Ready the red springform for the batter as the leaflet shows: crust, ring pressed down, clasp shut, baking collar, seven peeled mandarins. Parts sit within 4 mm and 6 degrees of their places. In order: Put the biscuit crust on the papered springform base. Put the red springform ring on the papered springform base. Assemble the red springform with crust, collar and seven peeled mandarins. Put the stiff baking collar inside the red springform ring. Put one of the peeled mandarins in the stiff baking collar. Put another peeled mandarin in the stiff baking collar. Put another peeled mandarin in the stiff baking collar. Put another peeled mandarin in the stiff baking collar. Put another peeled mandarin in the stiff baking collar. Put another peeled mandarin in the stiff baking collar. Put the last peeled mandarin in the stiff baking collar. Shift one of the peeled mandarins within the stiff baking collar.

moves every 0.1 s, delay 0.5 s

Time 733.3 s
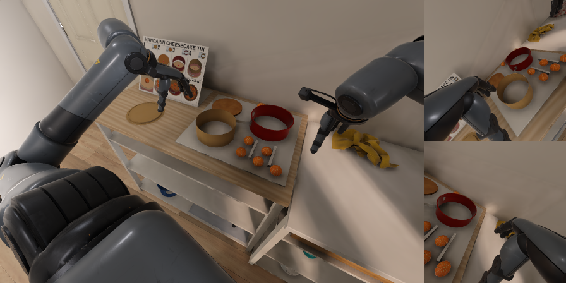C547 R583585332500600500565500576096t517487622i529606624m506607625r482607621e615541236 L477580369500600502435501424096t517513622i529394623m506393625r482393621e405579297 E541547

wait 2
R497501500501501502500
R494502500502502505500
R490503499502502508500
R486504499503503511500e502503497
R482505499504505515500e503503495
R479504499504507518500e503507496
R476503498504509522500e504509494
R472501497504511525500e504511494
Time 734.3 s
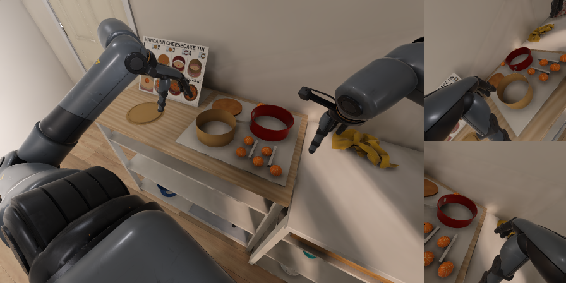C547 R582585332497600502567501575096t517487622i529606624m506607625r482607621e615542236 L477580369500600502435501424096t517513622i529394623m506393625r482393621e405579297 E541547

R470499496504512528500e505513493
R469496496503514532500e506514490
R469492495500516535500e505514490
R469487495498518538500e504516490
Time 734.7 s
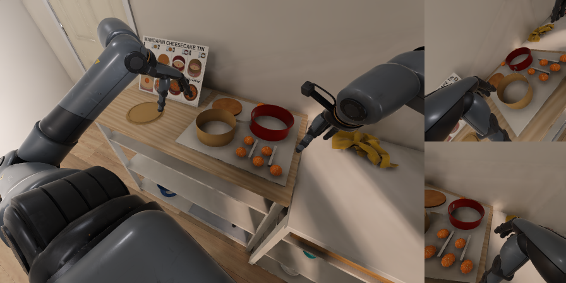C547 R574587332476597508571512570096t517487622i529606623m506607625r482607621e616544234 L477580369500600502435501424096t517513622i529394623m506393625r482393621e405579297 E541547

R471483494496520541500e505516487
R474480493493521543500e505517486
R479476493490522546500e503518487
R484474494486523548500e504518484
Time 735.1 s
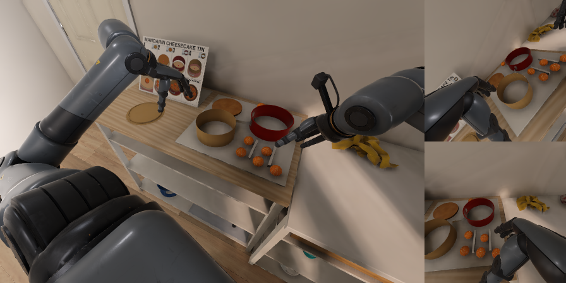C547 R559586331441578521572539558096t517487622i529606623m506607625r482607621e618549231 L477579369500600502435501424096t517513622i529394623m506393625r482393621e405579297 E541547

R490473494483523550500e502518485
R496472494480523551500e502519483
R502472495477522553500e502518482
R508472496474521556500e501519481
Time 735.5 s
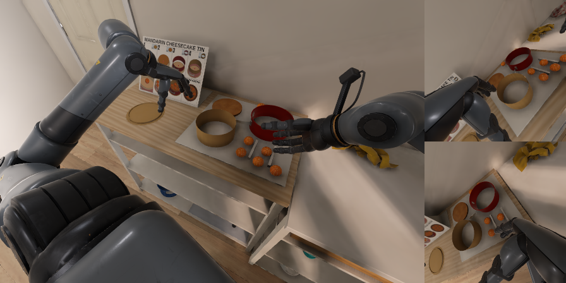C547 R545578329415534541549580535096t517487622i529606623m506607625r482607621e619556226 L477580369500600502435501424096t517513622i529394623m506393625r482393621e405579297 E541547

R515472497472520559500e500519480
R526469500472520564500e500518478
R538464504476521565500
R550463508482522561500
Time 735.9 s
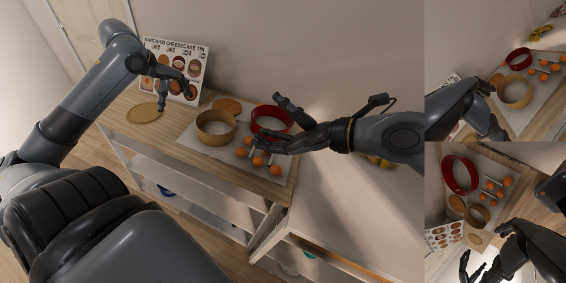C547 R539565327429486569484599504096t517487622i529606623m506607625r482607621e621564219 L477580369500600502435501424096t517513622i529394623m506393625r482393621e405579297 E541547

R559467508487523556500
R565476506489524551500e498508486
R567485503490524546500e498507488
R567495499490525543500e498507489
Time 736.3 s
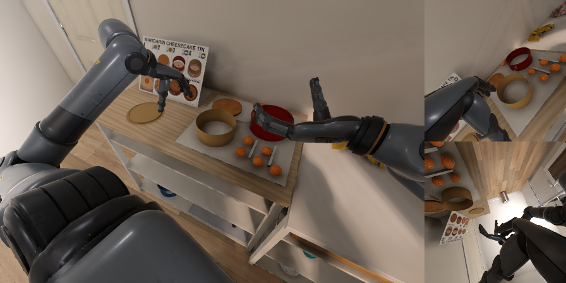C547 R544553326469475592418556488096t517487622i529606623m506607625r482607621e621571210 L477580369500600502435501424096t517513622i529394623m506393625r482393621e405579297 E541547

R565502494489525539500e498506492
R561509489488524534500e499505492
R554517485487522530500e499503492
R547524481486521529500e499503492
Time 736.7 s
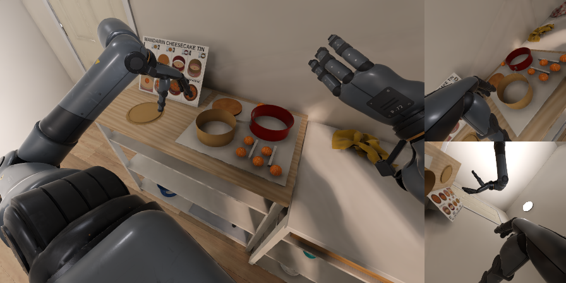C547 R572536330522500598410461520096t517487622i529606623m506607625r482607621e621574203 L477580369500600502435501424096t517513622i529394623m506393625r482393621e405579297 E541547

R540531478484520527500e499503493
R532536475482518525500e499503493
R524538472482516524500e499501491
R517539471482514522500e498503493
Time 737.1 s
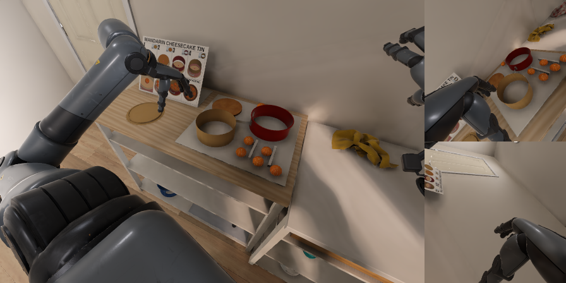C547 R599536329543533584454428551096t517487622i529606623m506607625r482607621e621576198 L477580369500600502435501424096t517513622i529394623m506393625r482393621e405579297 E541547

R511537470482512520500e498503493
R505533471482509517500e499501494
R502528472483508515500e499502496
R499523474485507513500
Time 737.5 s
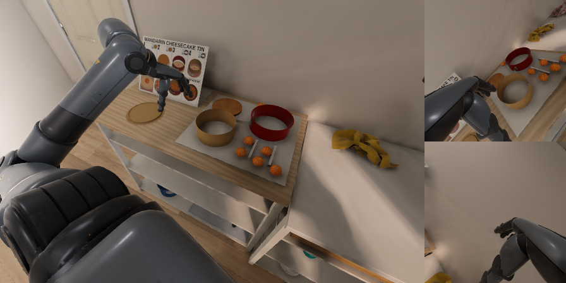C547 R621552318540573556510436576096t517487622i529606623m506607625r482607621e620577194 L477580369500600502435501424096t517513622i529394623m506393625r482393621e405579297 E541547

R497519476487505511500
R497515479489504509500
R497511483491503507500
R498508488493502505500
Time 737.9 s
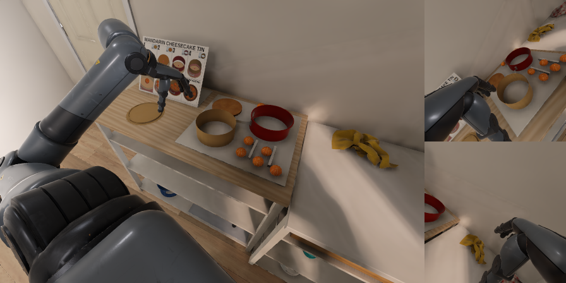C547 R626570304521594528541466585096t517487622i529606623m506607625r482607621e619579190 L477580369500600502435501424096t517513622i529394623m506393625r482393621e405579297 E541547

R498505492495501503500
R499503496
hold
hold
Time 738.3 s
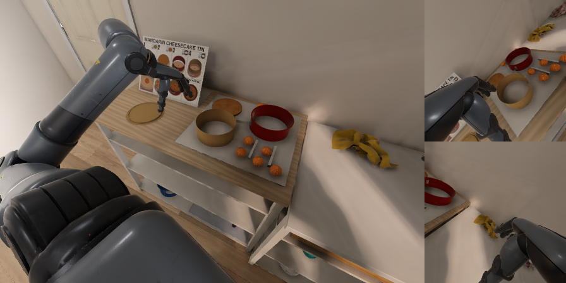C547 R625579293505600508552490585096t517487622i529606623m506607625r482607621e619579188 L477580369500600502435501424096t517513622i529394623m506393625r482393621e405579297 E541547

hold
L502500500
L507501500500501499500
L515502500499501498500e506503508
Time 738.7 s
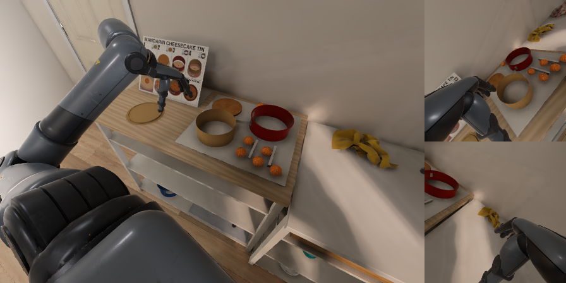C547 R624582289500600501554499584096t517487622i529606623m506607625r482607621e619579187 L477580369500600502435501424096t517513622i529394623m506393625r482393621e405579297 E541547

Re499503503 L523503500498502498500e510505514
L532504500498503497500e513504518
L539504499498503497500e515503521
L545504497498503497500e519502525
L550503494498504497500e521501527
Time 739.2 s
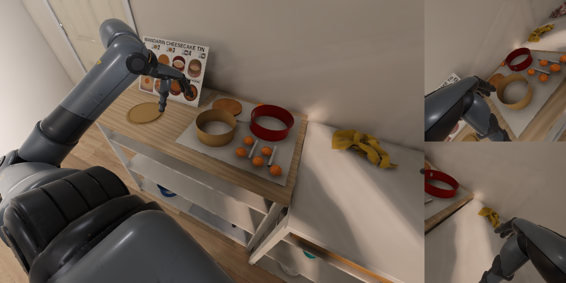C547 R624582289500600501554499584096t517487622i529606623m506607625r482607621e619579187 L479580369500600502434502425096t517513622i529394623m506393625r482393621e405579298 E541547

L552502492498504498500e523499528
L553501489498504498500e525496528
L553500487499504499500e525493527
L550500486500504500500e526491526
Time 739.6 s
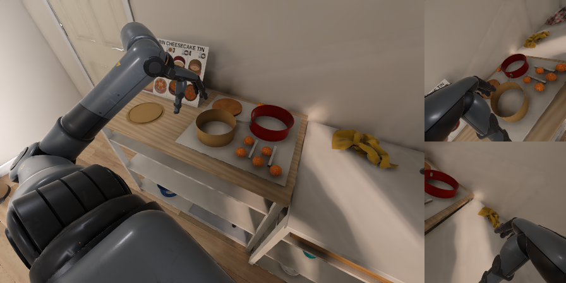C547 R624582289500600501554499584096t517487622i529606623m506607625r482607621e619580187 L492582369504600498431502427096t517513622i529394623m506393625r482393621e410581305 E541547

L546499486501503500500e524489523
L541499485502502500500e522486520
L536500486503501501500e521485518
L530500488503501501500e518484515
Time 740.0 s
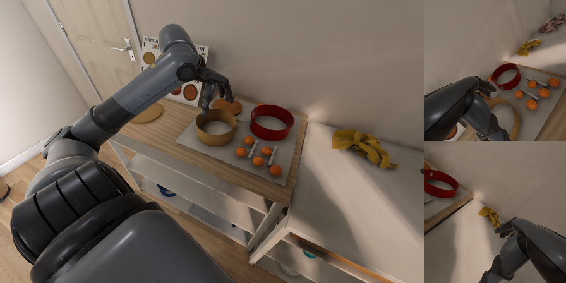C547 R624582289501600501554499584096t517487622i529606623m506607625r482607621e619579187 L515583365506600495427501431096t517513622i529394623m506393625r482393621e421579318 E541547

L525500491502500501500e516484513
L520500493502499501500e513486510
L515500494502499501500e509489507
L510500496502500501500e507490505
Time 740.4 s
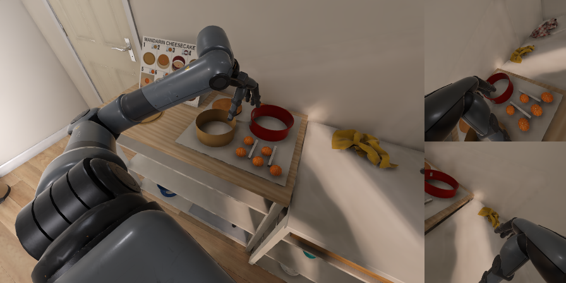C547 R624582289501600500554499584096t517487622i529606623m506607625r482607621e618579187 L535583359504600495424500435096t517513622i529394623m506393625r482393621e432573329 E541547

L506500497502500500500e504493503
L503500499501500500500e503495502
L501500500
hold
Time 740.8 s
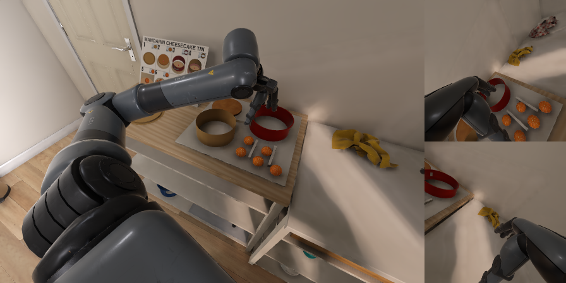C547 R624582289500600500554499584096t517487622i529606623m506607625r482607621e618579187 L547583355501600499425500434096t517513622i529394623m506393625r482393621e440566335 E541547

hold
hold
B499500505
B496500518
